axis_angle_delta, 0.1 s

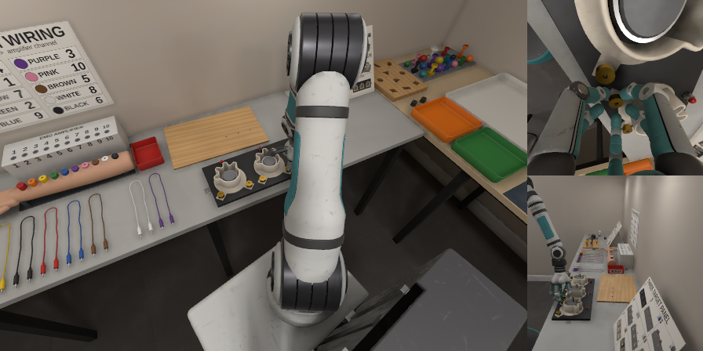R 420 -352 44, 3 -26 -97, 14 -96 26, 34, tips 0 -26 146, 24 -8 146, 15 19 145, -13 21 146, -24 -10 145. Base. Head -37 54. Camera 1 141 816, 47 -36 -81, -60 -80 0

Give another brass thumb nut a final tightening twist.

position: -0.2 0.3 1.7; rotation: 0.19 0.00 0.98 6.4; gripper: 4.7; thumb: 0.0 -0.2 0.0; index: 0.3 -0.1 0.0; middle: 0.5 1.1 0.3; ring: -0.4 0.2 0.1; little: -0.3 0.0 0.0
base: 0.0 0.0 0.0
head: 0.2 -0.1
